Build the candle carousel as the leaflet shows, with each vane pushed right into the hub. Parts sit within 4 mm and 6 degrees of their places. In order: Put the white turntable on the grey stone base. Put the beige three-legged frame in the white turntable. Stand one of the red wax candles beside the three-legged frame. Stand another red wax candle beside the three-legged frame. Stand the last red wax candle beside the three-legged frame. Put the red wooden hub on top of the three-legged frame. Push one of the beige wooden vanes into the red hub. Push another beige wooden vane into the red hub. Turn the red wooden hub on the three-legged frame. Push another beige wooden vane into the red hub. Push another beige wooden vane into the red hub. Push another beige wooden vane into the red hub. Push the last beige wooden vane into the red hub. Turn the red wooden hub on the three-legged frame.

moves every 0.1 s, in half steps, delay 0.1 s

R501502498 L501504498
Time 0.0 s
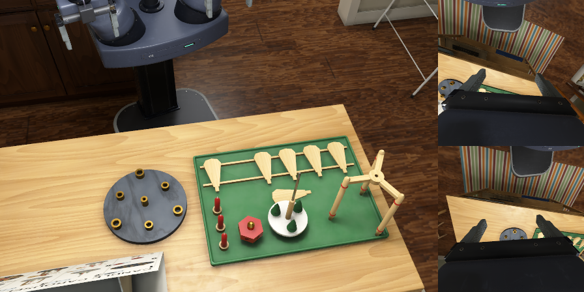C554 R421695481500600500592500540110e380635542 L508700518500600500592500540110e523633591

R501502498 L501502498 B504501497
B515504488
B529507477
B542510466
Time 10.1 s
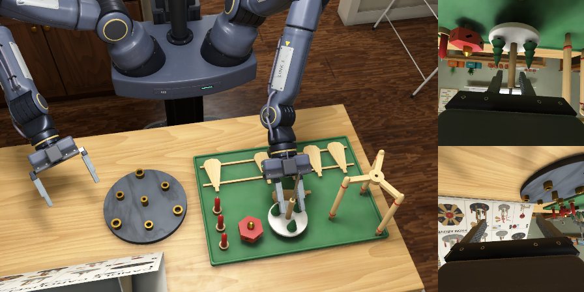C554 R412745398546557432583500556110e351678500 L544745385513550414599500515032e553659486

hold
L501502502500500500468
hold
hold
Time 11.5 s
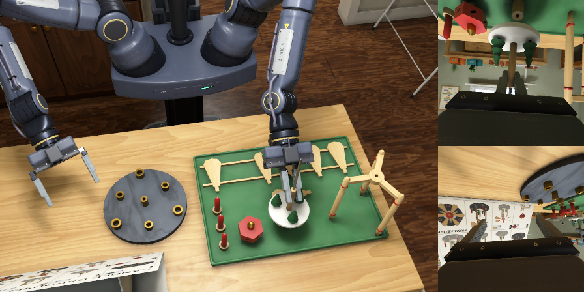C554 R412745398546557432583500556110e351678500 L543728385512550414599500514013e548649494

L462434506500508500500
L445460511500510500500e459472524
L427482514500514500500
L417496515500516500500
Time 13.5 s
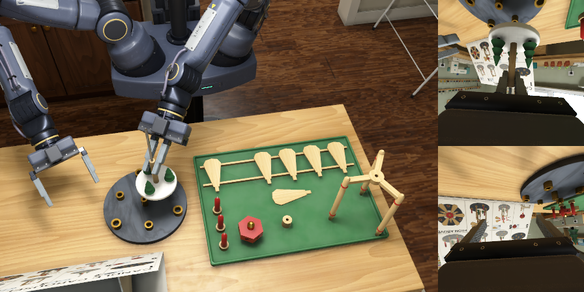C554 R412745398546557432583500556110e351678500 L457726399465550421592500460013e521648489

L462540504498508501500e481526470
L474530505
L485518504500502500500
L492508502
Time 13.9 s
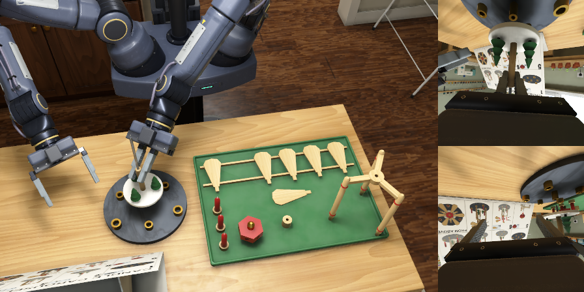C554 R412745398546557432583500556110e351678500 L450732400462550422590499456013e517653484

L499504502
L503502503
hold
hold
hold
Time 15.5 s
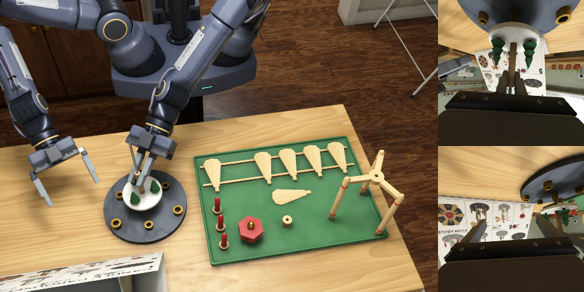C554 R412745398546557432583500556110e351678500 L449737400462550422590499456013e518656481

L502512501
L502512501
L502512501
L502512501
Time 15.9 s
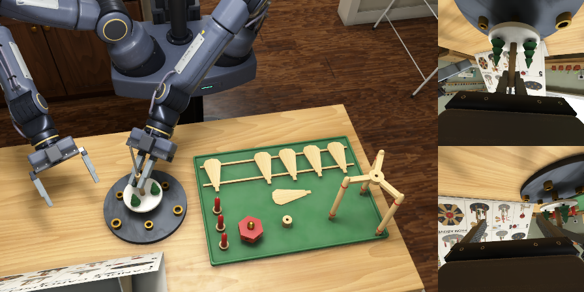C554 R412745398546557432583500556110e351678500 L449740400462550422590499456013e518658479

L502512501
L501512502
L501510504
L503510503
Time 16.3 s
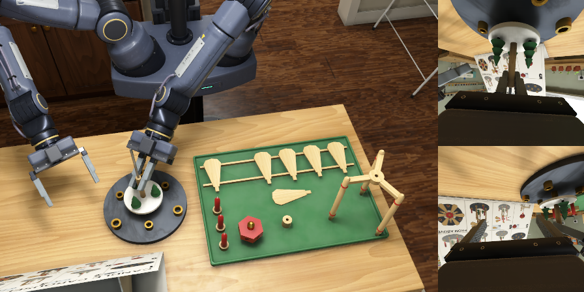C554 R412745398546557432583500556110e351678500 L449742400462550422590499456013e518659477

L503512503
L502512501
L502500501
hold
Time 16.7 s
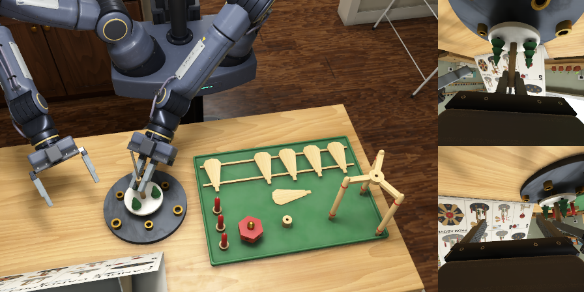C554 R412745398546557432583500556110e351678500 L449743400462550422590499456013e519660477

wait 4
L502500501500500500522
hold
hold
hold
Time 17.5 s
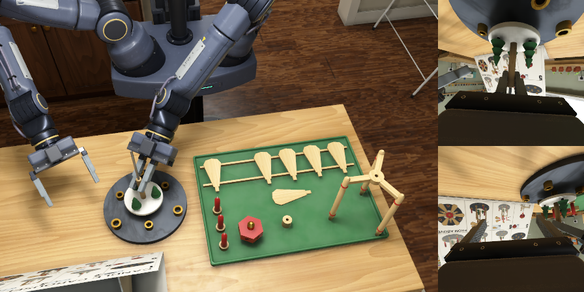C554 R412745398546557432583500556110e351678500 L449743400462550422590500456013e519660477

hold
hold
hold
hold
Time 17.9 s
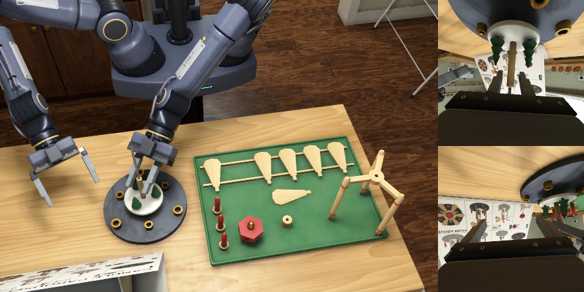C554 R412745398546557432583500556110e351678500 L450743400462550422590500456035e519660477

L505498511
L510490520
L515478533
L522470544500500500504
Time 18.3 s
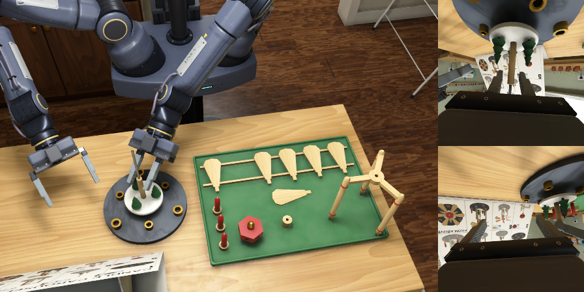C554 R412745398546557432583500556110e351678500 L451740403462550422590500456035e521657479

L533462553502500499500
L540456555503500497500
L546452554507500496500e522438579
L548452547511502495503
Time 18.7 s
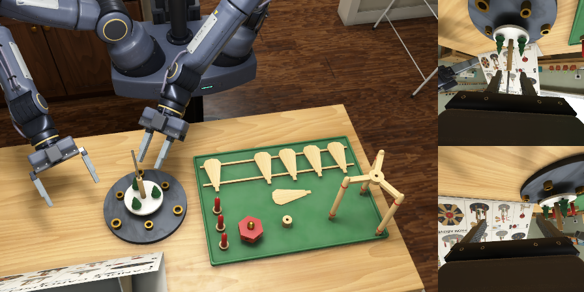C554 R412745398546557432583500556110e351678500 L459731414463553424590499456039e527646492

L551450542513502494500
L551452542513500494500
L536466534509500495500
L524478520505500496500
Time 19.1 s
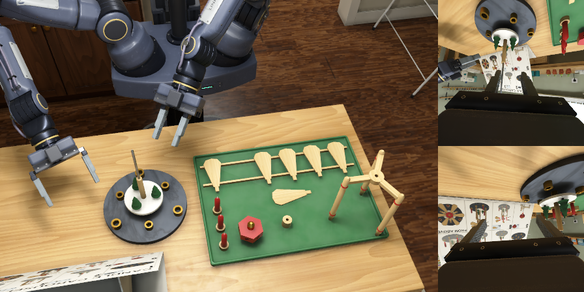C554 R412745398546557432583500556110e351678500 L469721423465561429589500455042e528636511

L519492516505500496500e439478558
L516488514504500499505
L514484515504500499500e423486561
L516486512e430494553
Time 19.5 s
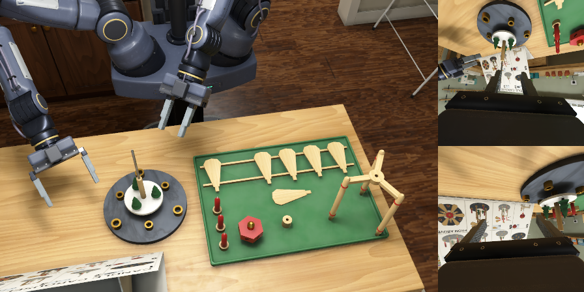C554 R412745398546557432583500556110e351678500 L472717425465564431589500455042e516632522

L508492508
L507502504500500500497
hold
hold
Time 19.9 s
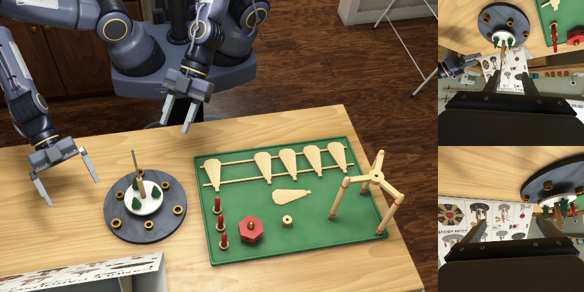C554 R412745398546557432583500556110e351678500 L473716426465564432589500455044e512632526

hold
hold
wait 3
L503506503
hold
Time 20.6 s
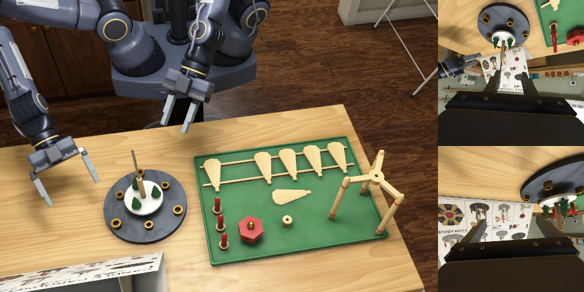C554 R412745398546557432583500556110e351678500 L473716426465564432589500455045e512632526

hold
hold
L515502502
L530502502500498500500
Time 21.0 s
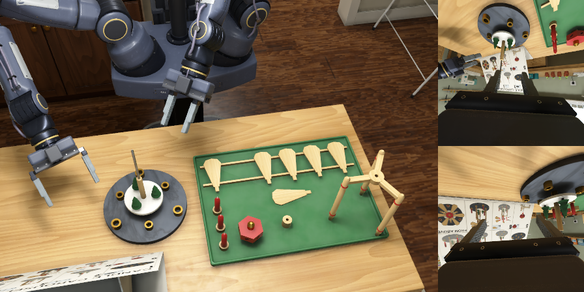C554 R412745398546557432583500556110e351678500 L474716426465564431589500455045e513632526

L548502501502498499500
L563500501504498499503
L579498501503498497500
L588496503503498497500
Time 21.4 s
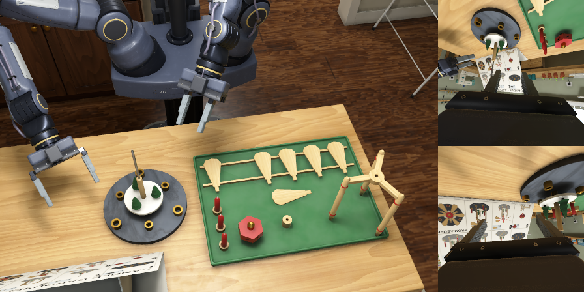C554 R412745398546557432583500556110e351678500 L487715426467566432590500456045e516631528

L591494500504498499500
L591494500504498499496
L589494498503498497500
L591492500503496497500
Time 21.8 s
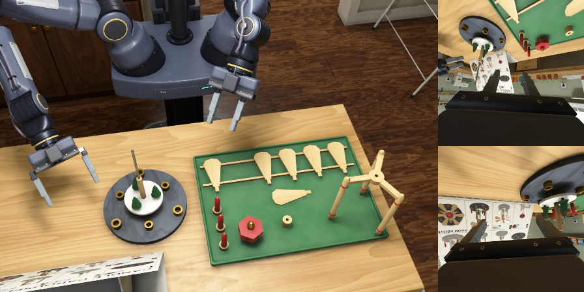C554 R412745398546557432583500556110e351678500 L506713426469568434590500457043e522630529

L591492500504496499500
L591492498504498499500
L591492498504498499500
L589492500503498497500
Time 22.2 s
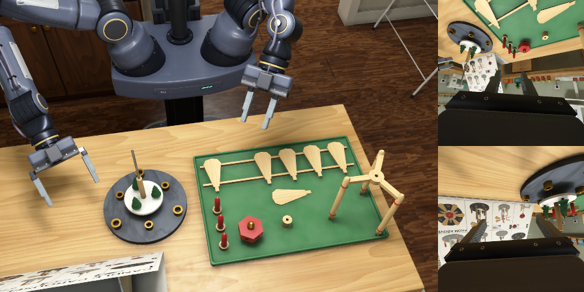C554 R412745398546557432583500556110e351678500 L525711425471570435591500459042e527631528

L592492501503498497503e522502490
L592494501504498499500
L591496500504496499500
L590498496503496497496
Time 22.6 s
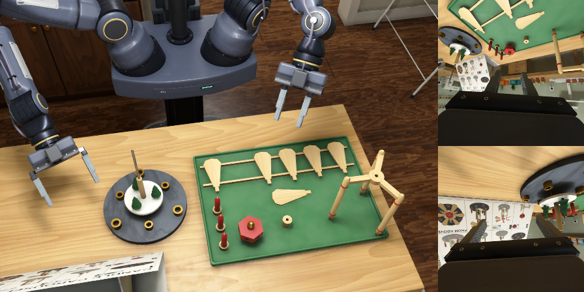C554 R412745398546557432583500556110e351678500 L547709424474573437592500461045e531632524

L588500488
L587504484502498499500
L586508480504498499500
L585512476
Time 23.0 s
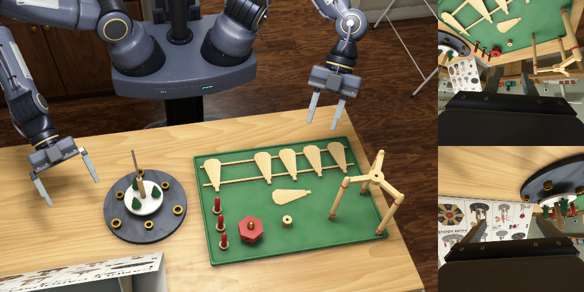C554 R412745398546557432583500556110e351678500 L566710420475575439593500462039e534635513

L586516474
L586518472502498499500
L583518471
L581520469501498498497
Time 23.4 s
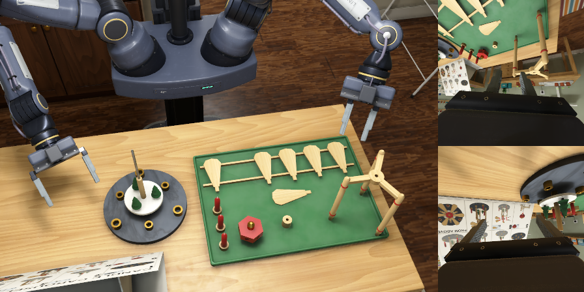C554 R412745398546557432583500556110e351678500 L584714414476576440593500463036e541644499

L571518472
L558514476
L539510485500500500500
L523510492
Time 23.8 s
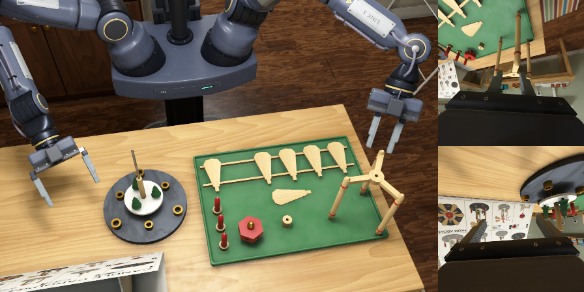C554 R412745398546557432583500556110e351678500 L595716409476577440593500463036e548652490

L510504497
L502502501
hold
hold
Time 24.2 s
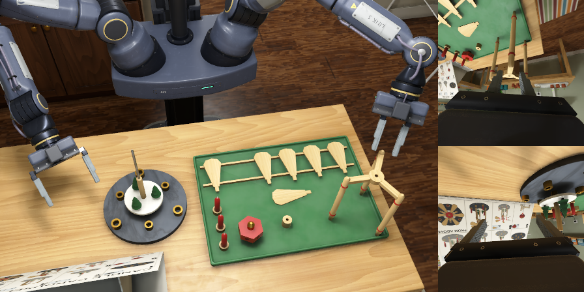C554 R412745398546557432583500556110e351678500 L596717408476577440593500463036e549653489

L501500502
hold
L500504500500500500503
L496510495
L493518490500500500497
L491528484
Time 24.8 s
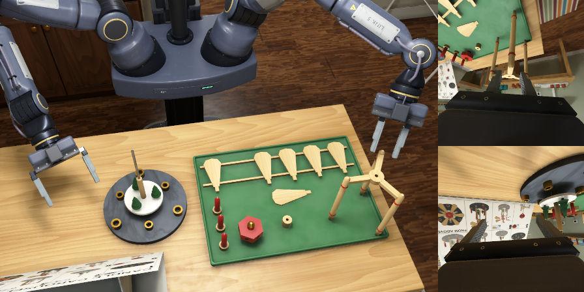C554 R412745398546557432583500556110e351678500 L595718407476577440593500463039e549654488

L490534480500500500492
L490532480
L489524484
L493518490
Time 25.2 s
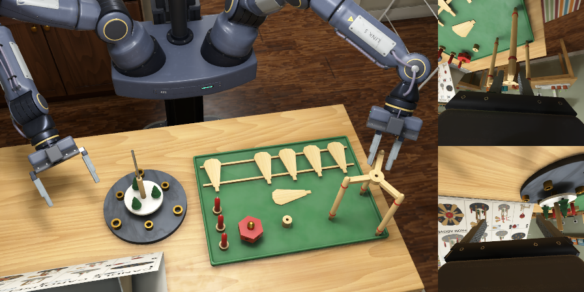C554 R412745398546557432583500556110e351678500 L593725402476577440593500463031e548657484

L496510495
L499506498
L501502502498500501503
hold
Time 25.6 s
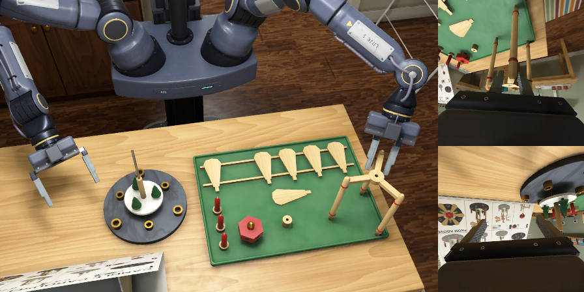C554 R412745398546557432583500556110e351678500 L592726401476576440593500463031e548658484

L501500502
hold
L501500502500500500503
L501500502500500500496
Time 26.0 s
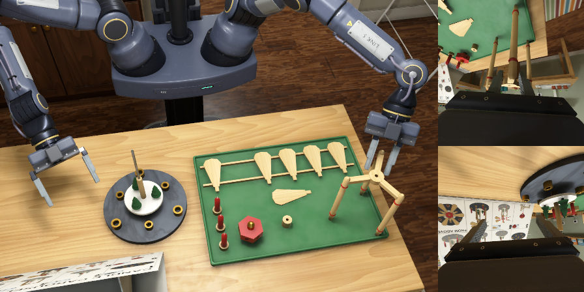C554 R412745398546557432583500556110e351678500 L592726401476576440593500463034e549658484

hold
hold
L501502504500500500506
hold
L499500504
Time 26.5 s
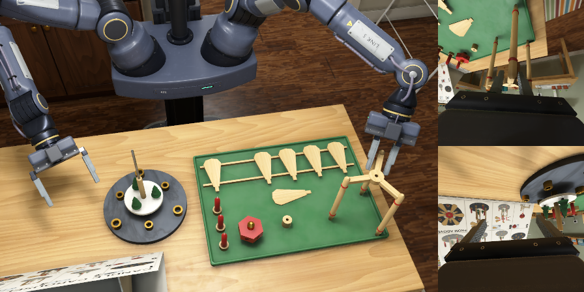C554 R412745398546557432583500556110e351678500 L592726401476576440593500463030e549658484

hold
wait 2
L501500502500500500470
hold
hold
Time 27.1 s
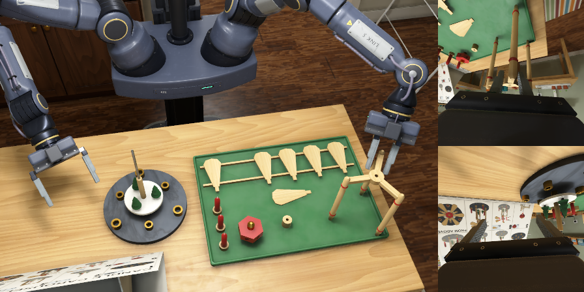C554 R412745398546557432583500556110e351678500 L592726401476576440593500463030e548658484

hold
hold
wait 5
L498502501
hold
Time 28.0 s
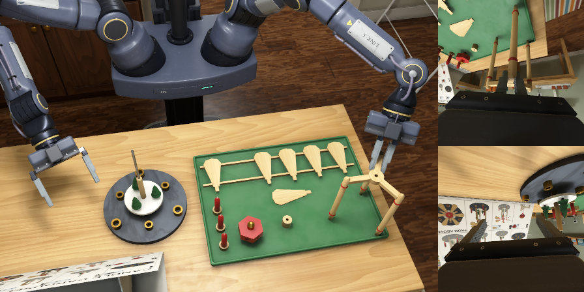C554 R412745398546557432583500556110e351678500 L592726401476576440593500463013e548658484

hold
hold
L501490502
L501476502
L499456502
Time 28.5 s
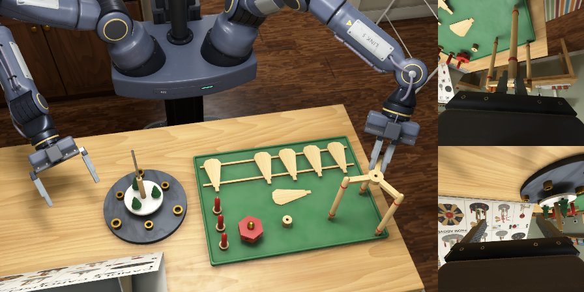C554 R412745398546557432583500556110e351678500 L592724401476576440593500463013e548657484

L497444505
L486432510
L474426518500502500500
L463426525500504500500
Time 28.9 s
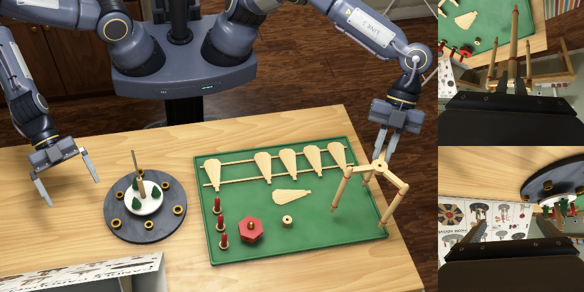C554 R412745398546557432583500556110e351678500 L590711402476577440593500463013e545652489

L458432526500504500500
L447446527498506501500
L437460526498508501500
L424478525500508500500
